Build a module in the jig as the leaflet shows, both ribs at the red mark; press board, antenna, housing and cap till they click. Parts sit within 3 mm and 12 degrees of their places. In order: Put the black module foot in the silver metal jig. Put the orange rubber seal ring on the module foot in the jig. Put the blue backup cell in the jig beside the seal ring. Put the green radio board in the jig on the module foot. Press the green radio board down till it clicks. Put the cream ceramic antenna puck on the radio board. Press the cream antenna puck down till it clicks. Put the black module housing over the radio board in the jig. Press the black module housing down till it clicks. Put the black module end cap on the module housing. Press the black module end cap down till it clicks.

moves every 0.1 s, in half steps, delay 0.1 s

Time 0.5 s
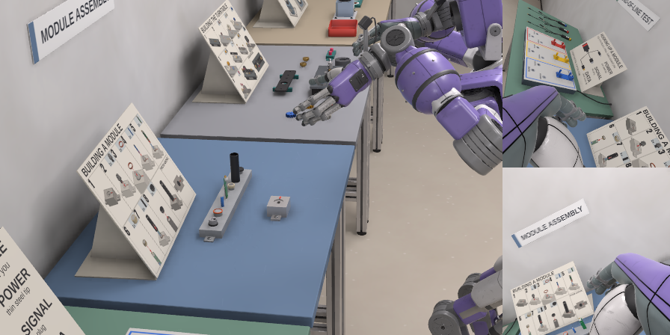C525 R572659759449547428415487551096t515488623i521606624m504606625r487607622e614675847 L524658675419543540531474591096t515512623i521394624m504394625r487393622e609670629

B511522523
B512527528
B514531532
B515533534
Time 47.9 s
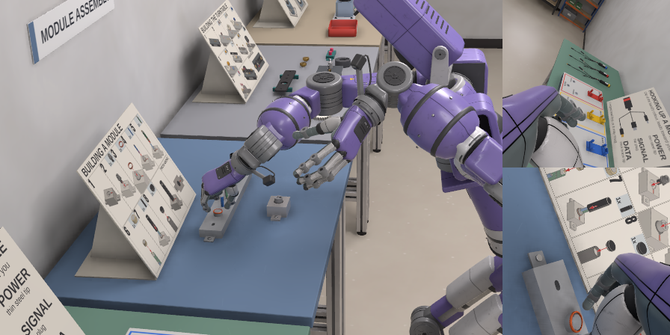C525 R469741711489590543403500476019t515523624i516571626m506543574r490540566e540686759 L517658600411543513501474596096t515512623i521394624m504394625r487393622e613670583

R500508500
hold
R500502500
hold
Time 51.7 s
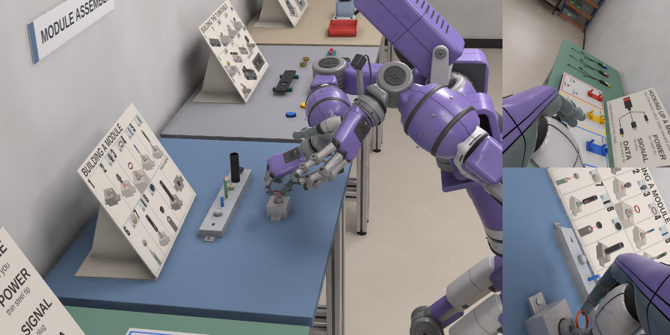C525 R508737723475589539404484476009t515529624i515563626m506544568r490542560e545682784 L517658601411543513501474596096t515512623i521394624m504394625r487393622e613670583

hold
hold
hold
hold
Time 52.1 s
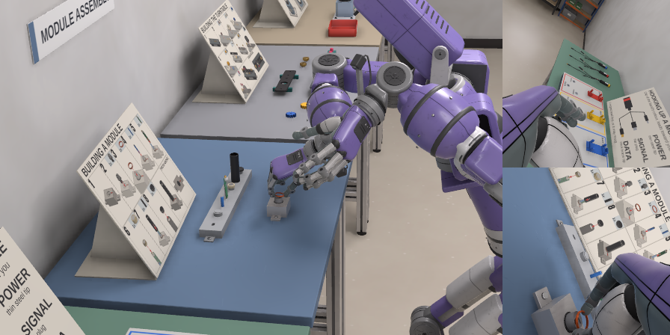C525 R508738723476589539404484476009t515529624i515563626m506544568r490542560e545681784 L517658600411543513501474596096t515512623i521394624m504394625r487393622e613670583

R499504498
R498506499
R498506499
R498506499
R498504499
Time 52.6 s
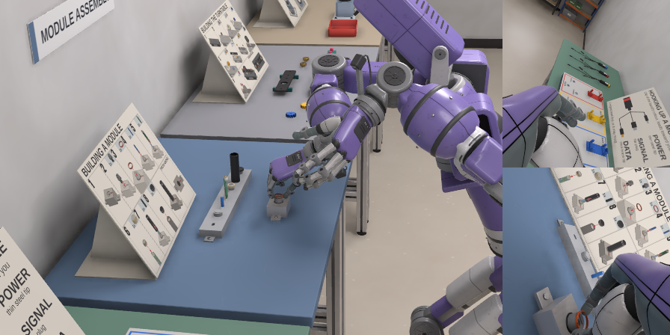C525 R508739722476589539404485476009t515529624i515563626m506544568r490542560e545682783 L517658600411543513501474596096t515512623i521394624m504394625r487393622e613670583

R496502499502500499500
R496502499502500493500
R498502499504500486500
R498502501505500482500
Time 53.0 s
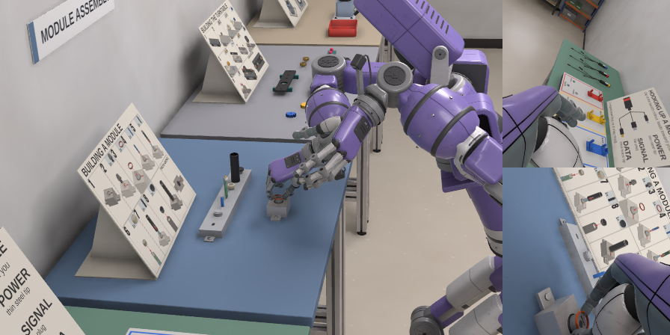C525 R507739722479589540404488476009t514529624i515563625m506544568r490542560e545681782 L517658600411543513501474596096t515512623i521394624m504394625r487393622e613670583

R498502501503500482500
hold
R499500498
R500500500500500500500
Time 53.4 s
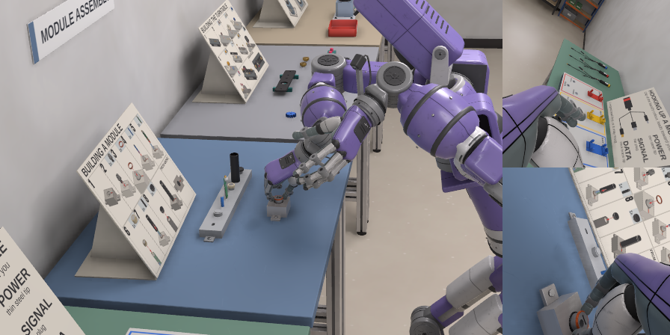C525 R507740722488590542403498476009t514529624i515563626m506544568r490542560e545681782 L517658601411543513501474596096t515512623i521394624m504394625r487393622e613670583

hold
R500500500t502506499
hold
Rt501503499i500497499
Rt499500500i500500501
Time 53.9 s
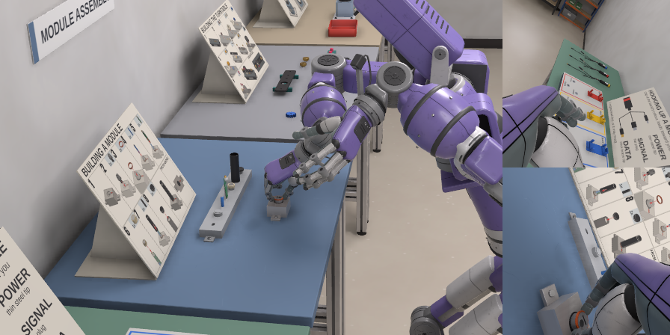C525 R507740722488590542403498476009t515529625i515563626m506544568r490542560e545681782 L517658600411543513501474596096t515512623i521394624m504394625r487393622e613670583

Rt499499500i500501500
Rt499498500i500501500
Rt500498500i500502499
Rt500497500i500503500
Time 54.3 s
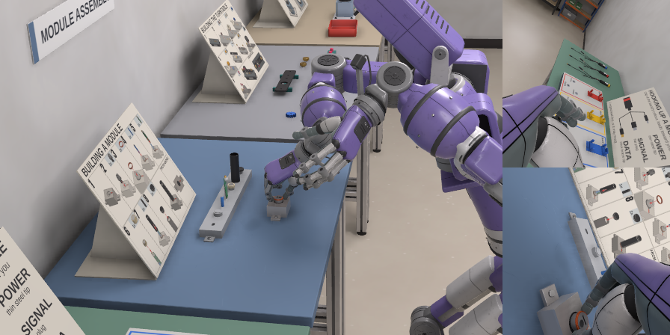C525 R507740722488590542403498476013t514526625i515565626m506544568r490542560e545681782 L517658600411543513501474596096t515512623i521394624m504394625r487393622e613670583

Rt500496500i500506500m500500502r500499502
Rm500499503r500499504
Rm500499504r500499505
hold
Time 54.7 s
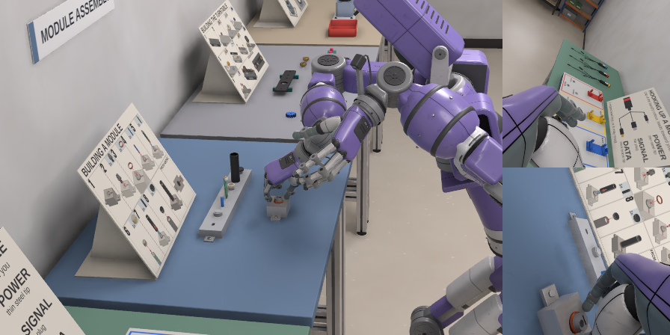C525 R507740722488590542403498476018t514523625i515570626m506543570r490541563e545681782 L517658600411543513501474596096t515512623i521394624m504394625r487393622e613670583

Rt501500500m500500502
Rm500501502r500500501
R500494500
R500480500m500501502
R485468500500494500500
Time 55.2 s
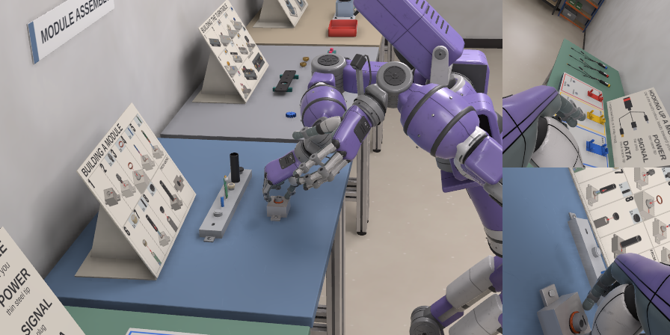C525 R507739722488590542403498476019t515523625i515571626m506543573r490541566e545680782 L517658600411543513501474596096t515512623i521394624m504394625r487393622e613670583

R459462501502484499500
R436466501501478498500
R421474501499476498500
R415484501500474500500
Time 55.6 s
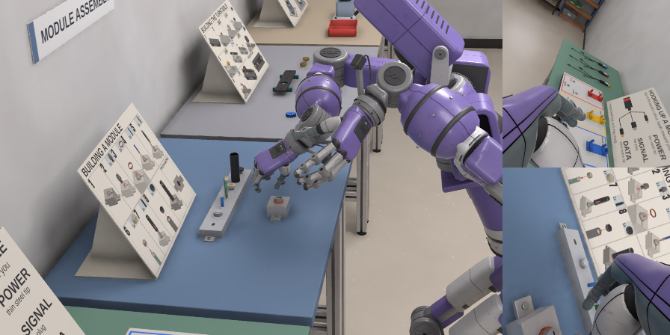C525 R497731722484590541407500464019t515523625i515571626m506544574r490541566e546675784 L517658600411543513501474596096t515512623i521394624m504394625r487393622e613670583

R413492500500474500500
R419502500500474500500
R432510500498474501500
R446514501498476501500
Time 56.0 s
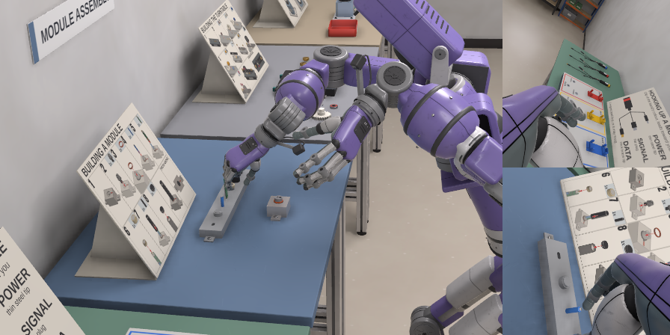C525 R479730722477590538415501447019t515523625i515571626m506544574r490541566e545677783 L517658600411543513501474596096t515512623i521394624m504394625r487393622e613670583

R465516501501482502500
R484512500501490502500
hold
hold
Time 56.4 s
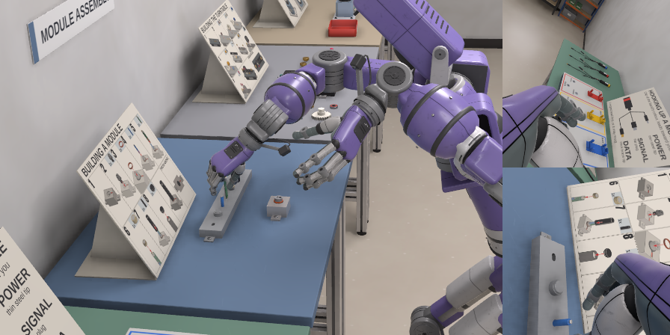C525 R472733722472589535422500438019t515523625i515571626m506544574r490541566e545678783 L517658600411543513501474596096t515512623i521394624m504394625r487393622e613670583

hold
R500516500t500506500i500494500
R500530500
R500530500t500505500i500494500
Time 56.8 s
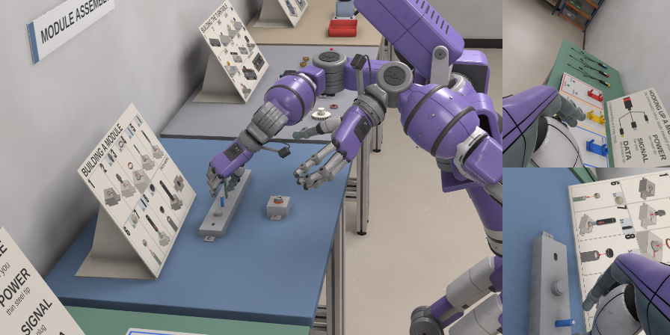C525 R472736723472589535422500438013t515527625i516567626m506544574r490541566e545680783 L517658600411543513501474596096t515512623i521394624m504394625r487393622e613670583

R502520499t500505500i500494500
R502512499t500504500i500494500
R500506500t499504500i500493500
Rt500505500i501493500
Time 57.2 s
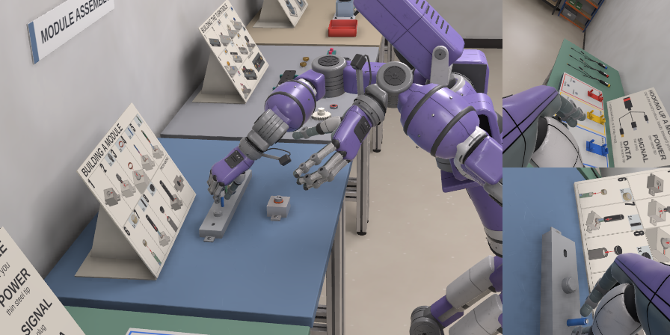C525 R472739723472589535422500438004t515532625i516560626m506544574r490541566e545682783 L517658600411543513501474596096t515512623i521394624m504394625r487393622e613670583

Rt500505500i501493500
Rt500505500i501493499
Rt500501500i500496499
Rt501506498i501493497m500500499r500500499
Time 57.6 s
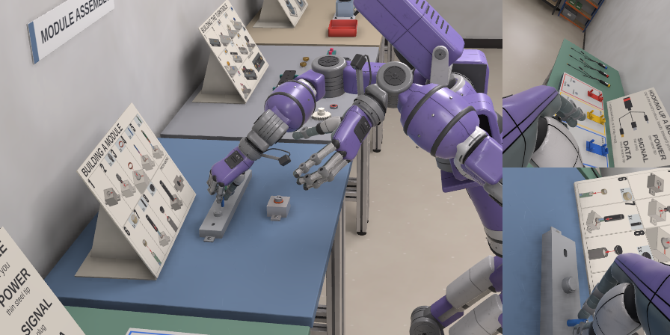C525 R472739723472589535422500438000t515534625i516555626m506544574r490541566e545682783 L517658600411543513501474596096t515512623i521394624m504394625r487393622e613670583

Rt501510496i502490496m500500497r500500497
hold
Rt501510497m500500497r500500497
Ri501490497m500500497r500500497
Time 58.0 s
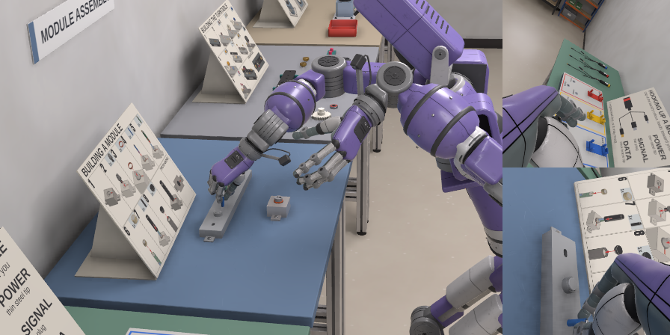C525 R472739723472589535422500438000t515536624i517554626m506544571r490541562e545682783 L517658600411543513501474596096t515512623i521394624m504394625r487393622e613670583

R500492500m500500497
R500484500m500500497r500500497
R500478500
R504474501t500509497i502489496m500500497r500501497
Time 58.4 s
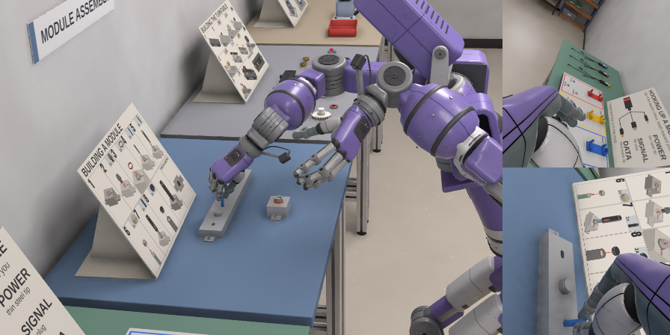C525 R472735722472589535422500438000t515536624i516554626m506544567r490541559e545680783 L517658600411543513501474596096t515512623i521394624m504394625r487393622e613670583

R530470502
R556472501498500501500m500500497r500501498
R572476498
R581480500m500501498r499501499
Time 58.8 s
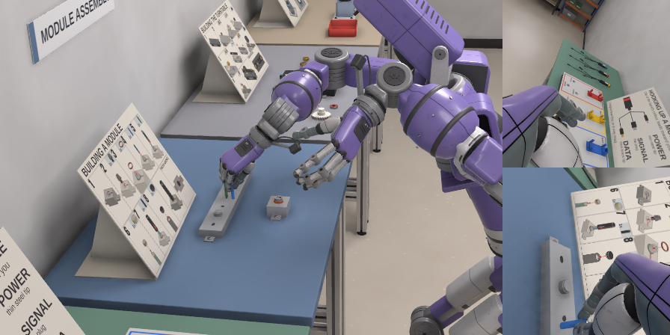C525 R482730723472590534422499438000t515536624i516554626m506544564r490542557e548677789 L517658601411543513501474596096t515512623i521394624m504394625r487393622e613670583

R585486499498500501500
R583490500
R579494501
R570498499500500500500
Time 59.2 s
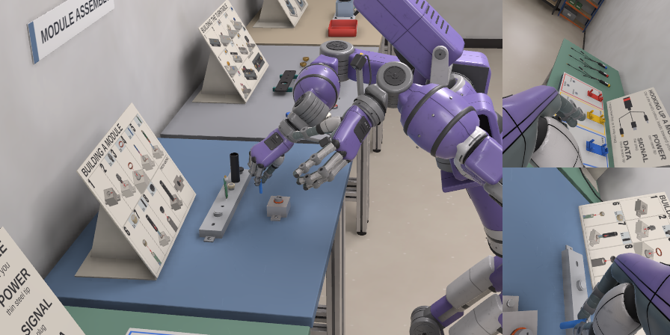C525 R502728722471590533422497438000t515536624i516554626m506545563r489543556e551675795 L517658600411543513501474596096t515512623i521394624m504394625r487393622e613670583

R549506499
R534512501
R517512501499500498500
R506508498
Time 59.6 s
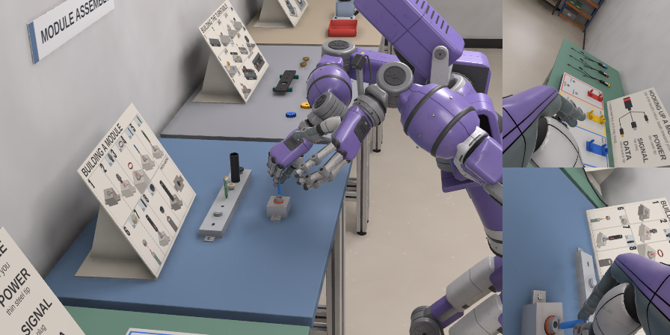C525 R509729722470590533422497438000t515536624i516554626m506545563r489543556e552676796 L517658600411543513501474596096t515512623i521394624m504394625r487393622e613670583

R499504498
hold
hold
Rt502509498i501491497m500500499
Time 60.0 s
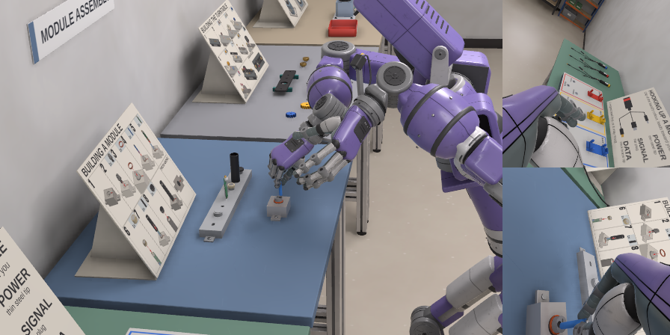C525 R509730722471590533422497438000t515536624i516554626m506545563r489543556e552676796 L517658600411543513501474596096t515512623i521394624m504394625r487393622e613670583

R498502501496500501500
R498504501494500502500
R500506500
R500506500
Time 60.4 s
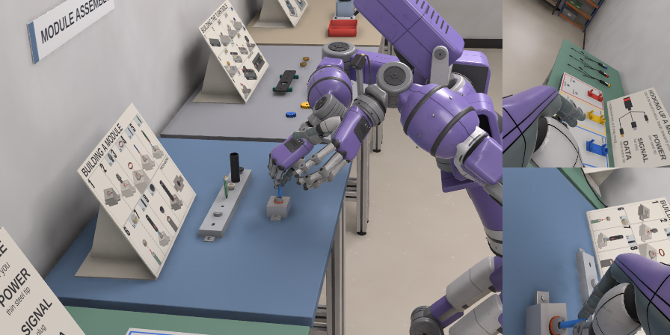C525 R508731722470591530422495438000t515536625i516554626m506545563r489543556e552677797 L517658601411543513501474596096t515512623i521394624m504394625r487393622e613670583

R500506500
R500506500
hold
R500504500
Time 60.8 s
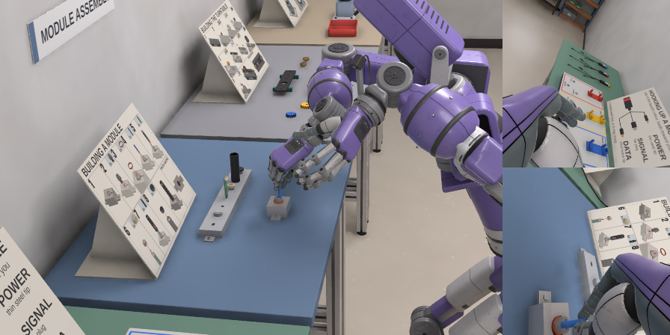C525 R508732722470591530422495438000t515536625i516554626m506545563r489543556e552678797 L517658600411543513501474596096t515512623i521394624m504394625r487393622e613670583

R500508500
R500512500
R500508500
hold
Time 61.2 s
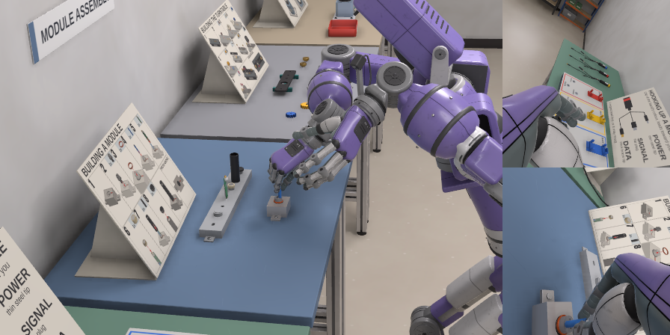C525 R508734722470591530422495438000t515536625i516554626m506545563r489543556e552679797 L517658600411543513501474596096t515512623i521394624m504394625r487393622e613670583

hold
hold
R500502500t501505498i501495498
Rt499500500i500499500
Rt500499500i500501500
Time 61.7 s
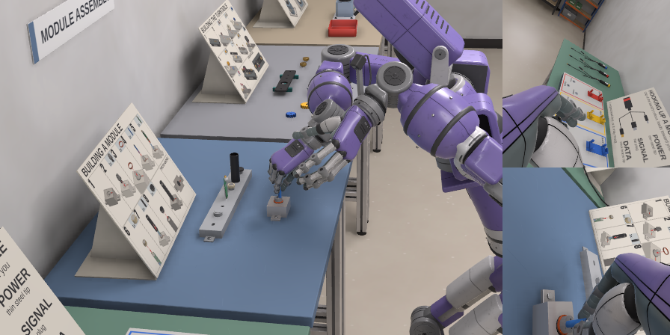C525 R508734722470590530422495438000t515536624i516555626m506545563r489543556e552679797 L517658600411543513501474596096t515512623i521394624m504394625r487393622e613670583

Rt500498500i500501500
R500498500t501498500i500502500
R500496500t500497500i499503500
R500492500t500493500i499510499m500499504r500499504
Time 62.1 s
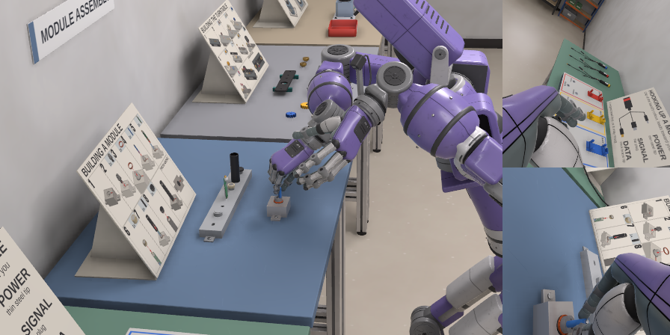C525 R508734722470591530422495438002t515533625i516556626m506545563r489543556e552679797 L517658600411543513501474596096t515512623i521394624m504394625r487393622e613670583

R500486500t500492500i499511499r500499505
R500480500t500496500i499508500m500499508r501499505
R496476501498502501500i500503500m500500505r501499505
R481472505496516499500m500501504r500499505
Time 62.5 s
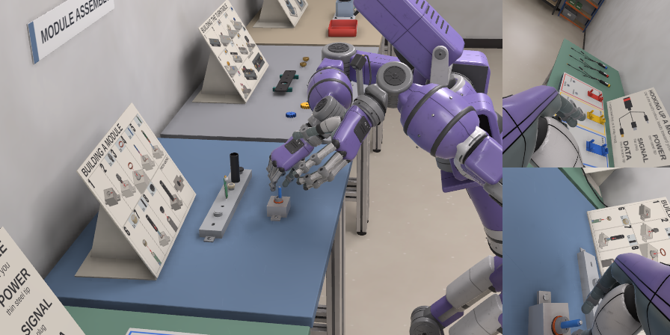C525 R508730722470591530422495438014t515526625i515567626m506543569r490541561e553677797 L517658600411543513501474596096t515512623i521394624m504394625r487393622e613670583

R462474513495528497500m500500502
R450478516495534497500m500500502
R447480519495536497500m500500502r500500501
R443484520495536497500m500500502
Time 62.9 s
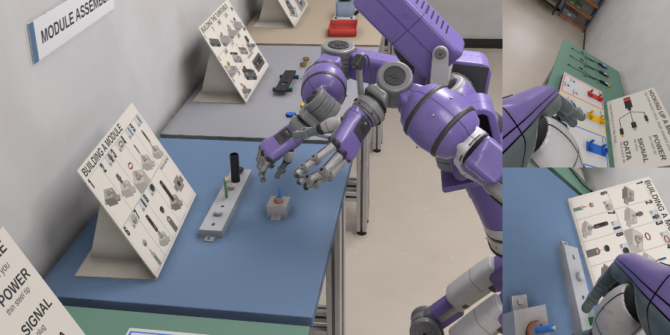C525 R500725725478592532410494456013t515527625i515567625m506544572r490540566e550674793 L517658600411543513501474596096t515512623i521394624m504394625r487393622e613670583

R443488520495534497500m500500502
R443490520495534497500
R443492520495534497500
R443496520495534497500
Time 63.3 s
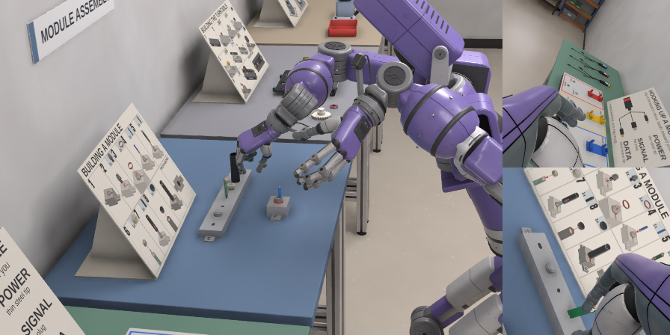C525 R488722730490594532402496482013t515527625i515567625m507544574r490540566e547674787 L517658600411543513501474596096t515512623i521394624m504394625r487393622e613670583

R443500520495534497500
R449504518495534497500
R461506515495532497500
R474508509498526499500
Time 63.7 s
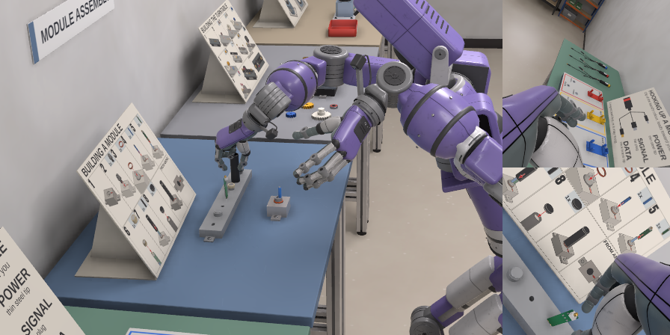C525 R477723734501595530400499508013t515527625i515567625m507544574r490540566e544675779 L517658600411543513501474596096t515512623i521394624m504394625r487393622e613670583

R485508504498520499500
R492506502
hold
hold
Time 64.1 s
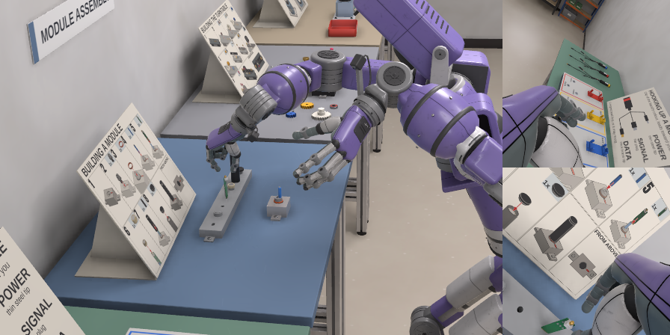C525 R474724735506596528402501520013t515527625i515567625m507544574r490540566e543676776 L517658600411543513501474596096t515512623i521394624m504394625r487393622e613670583

hold
R500516500t500506500i500495500
R498528501500502500500
R499528502t500506500i500495500
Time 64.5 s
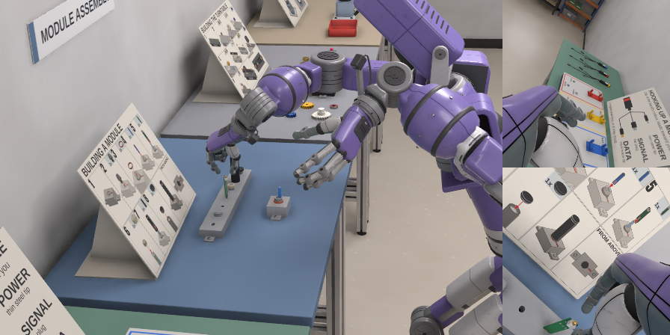C525 R474727735506596528402500520007t515531625i515563626m507544574r490540566e543677776 L517658600411543513501474596096t515512623i521394624m504394625r487393622e613670583

R500522500t500506500i500494500
R500514500t500505500
R500506500t500506500i501494500
Rt500506500i501494500
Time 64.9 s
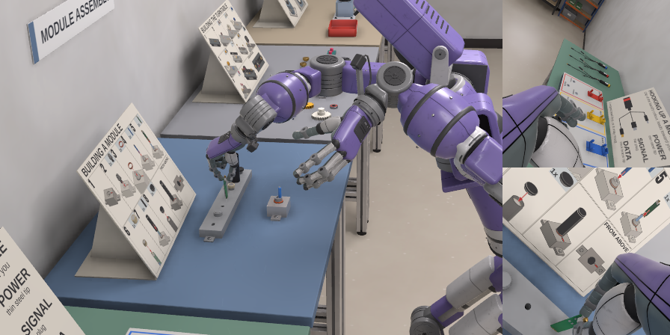C525 R474730735506596528402500520000t515537625i516558626m506544574r490540566e543679776 L517658600411543513501474596096t515512623i521394624m504394625r487393622e613670583

Rt500503499i500497499
Rt501506497i501493497m500500499r500500499
Rt501511495i502489495m500500497r500500497
Rt501511496i502490496
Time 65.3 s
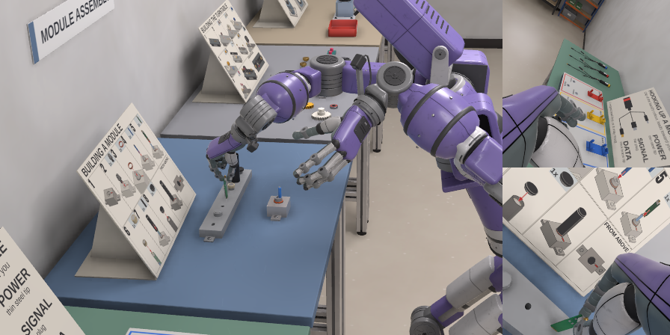C525 R474730735506596528402500520000t515538624i516556625m507544573r490540565e543679776 L517658600411543513501474596096t515512623i521394624m504394625r487393622e613670583

R500500500m500500497r500500497
Rm500500497r500500497
R500494500m500500497
R500488500m500500497r500500497
R500480500
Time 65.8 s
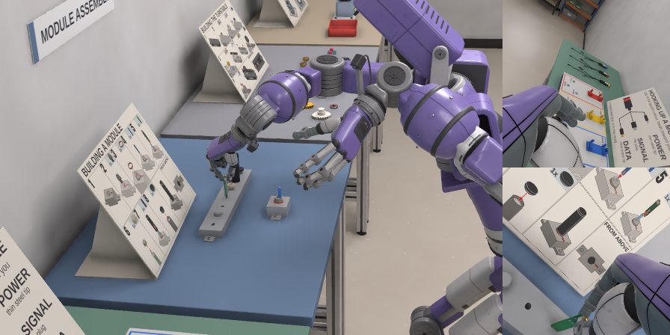C525 R474730735506596528402500520000t515538624i516556625m507544569r490541561e543678776 L517658600411543513501474596096t515512623i521394624m504394625r487393622e613670583

R504476499m500500497r500501497
R526474491501500502500
R551474482501500504500m500500497r500501498
R566478475501498504500
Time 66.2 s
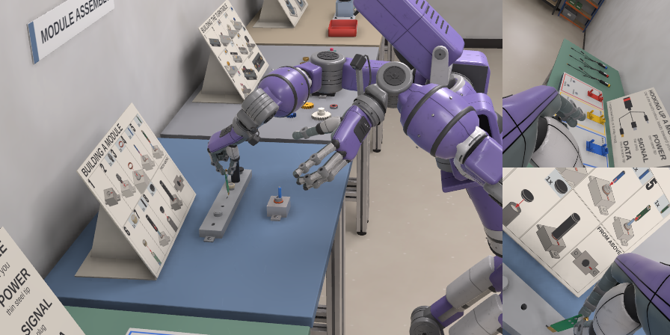C525 R478724734505596528402499520000t515538624i516556625m507544566r490541558e544675778 L517658600411543513501474596096t515512623i521394624m504394625r487393622e613670583

R575482473501498504500t502511497m500501498r500501498
R579484472501500504500
R577488472501500504500
R572494474e501472496
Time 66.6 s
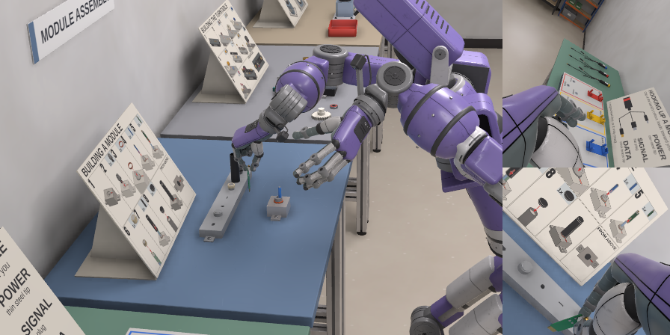C525 R496720727500596529402494519000t515538625i516556625m507545563r490543556e545673780 L517658600411543513501474596096t515512623i521394624m504394625r487393622e613670583

R564500476502500501500e503458489
R548506480e503462487
R530512488500500500500e501480489
R513510494500500500500
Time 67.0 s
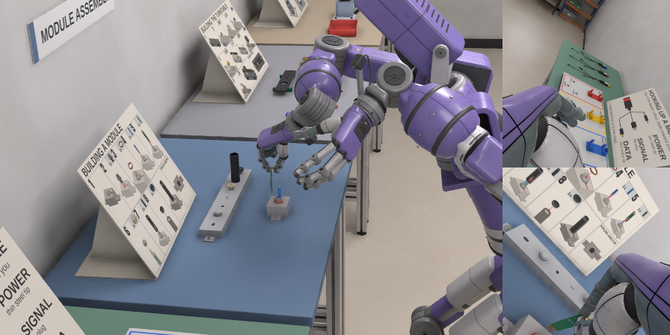C525 R506721723498596529402493519000t516538625i516556625m507545563r490543556e545665778 L517658600411543513501474596096t515512623i521394624m504394625r487393622e613670583

R504508499
hold
hold
hold
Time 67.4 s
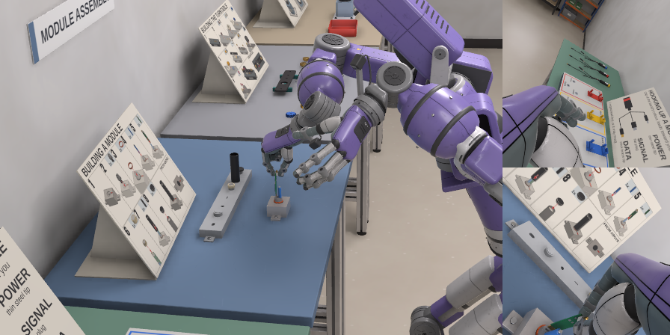C525 R507723723498596530402493519000t516538625i516556625m507545563r490543556e545666778 L517658600411543513501474596096t515512623i521394624m504394625r487393622e613670583

R500500500499502498500
R500502500501506498500
R500502500501508498500
R500502500
R500504500
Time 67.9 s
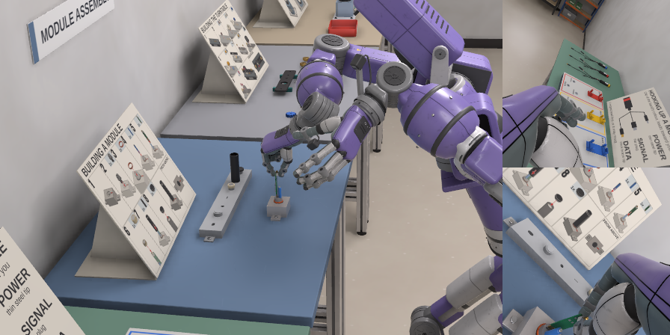C525 R507723723501595530403494523000t516538625i516556625m507545563r490543556e544666776 L517658600411543513501474596096t515512623i521394624m504394625r487393622e613670583

hold
R500504500
R500504500
R500500500
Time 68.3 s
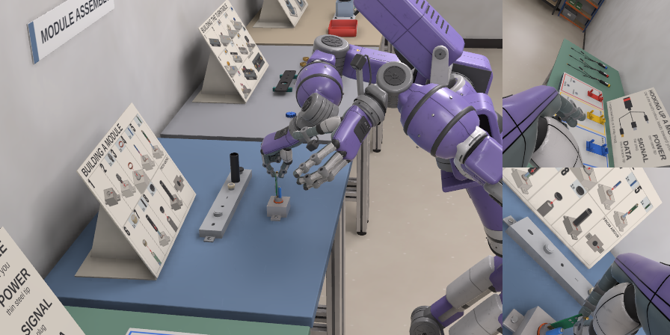C525 R507723723501595530403494523000t515538624i516556625m507545563r490543556e544666776 L517658600411543513501474596096t515512623i521394624m504394625r487393622e613670583

hold
hold
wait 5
R500500500499500498500
hold
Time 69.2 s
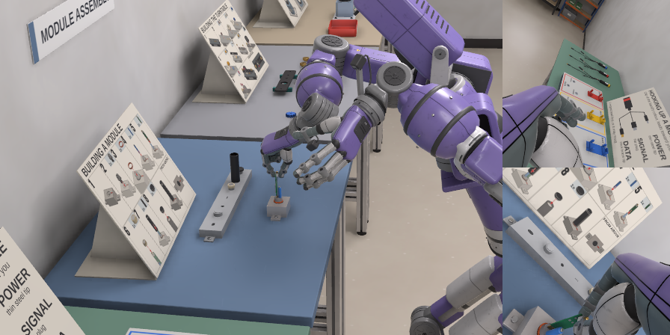C525 R507723723502595530403495522000t515538625i516557625m507545563r490543556e544666776 L517658600411543513501474596096t515512623i521394624m504394625r487393622e613670583

R500500500498500499500
hold
R500502500499500498500
hold
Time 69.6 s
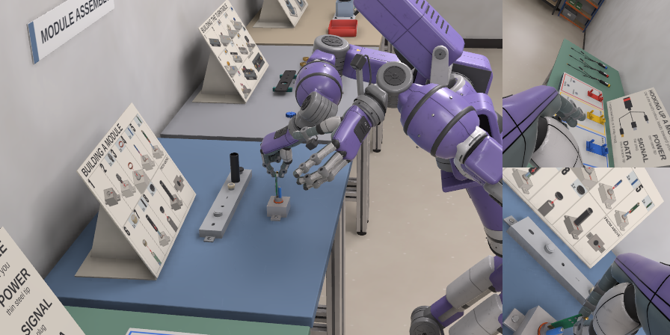C525 R507723723503596529403496523000t516538625i516556625m507545563r490543556e545666777 L517658600411543513501474596096t515512623i521394624m504394625r487393622e613670583

R500504500
R500508500501500502500
R500500500500500500500
hold
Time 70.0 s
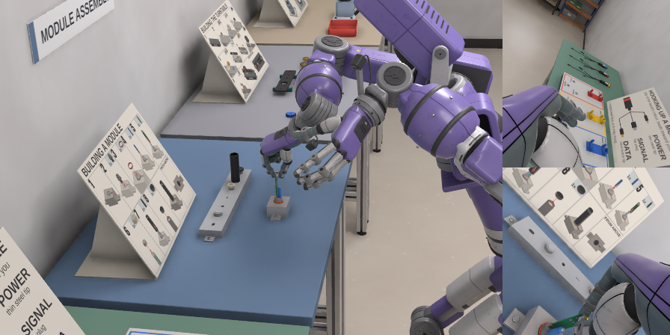C525 R507723723503596529403496523000t515538624i516556625m507545563r490543556e544666777 L517658600411543513501474596096t515512623i521394624m504394625r487393622e613670583

hold
hold
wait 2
R500496500501500502500
R500494500t503510496m500500499r500501500
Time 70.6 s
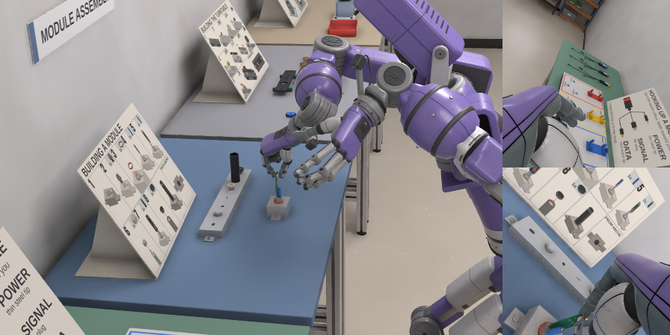C525 R507723723502596529403496523000t516538625i516556625m507545563r490543556e545666777 L517658600411543513501474596096t515512623i521394624m504394625r487393622e613670583

R500494500
hold
hold
hold
